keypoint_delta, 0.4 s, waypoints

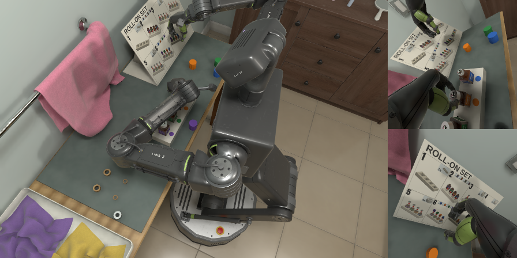R -18 853 952, 0 100 -1, -77 0 64, 33, tips 15 23 124, 23 71 125, 6 71 125, -10 41 66, -21 39 60. L -3 946 690, -9 99 4, 26 6 -96, 11, tips 14 -29 124, 16 -64 125, 7 -44 63, -10 -43 56, -22 -42 51. Base. Camera 1836, 5 87 49, 100 -6 0

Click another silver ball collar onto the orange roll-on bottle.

R500500500504500498496500503t500500500i500501500m500501500r500500500l500500500 L500506500497499509502500489t504479493i503522492m500500500r500500500l500500500 B500500500
